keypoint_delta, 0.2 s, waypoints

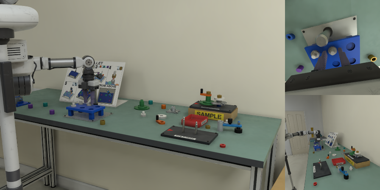R -299 419 1737, 0 100 0, 88 0 -48, 36. Base. Camera 500, 0 21 98, 100 -1 0

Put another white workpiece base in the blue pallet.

R501488500501500500501500500
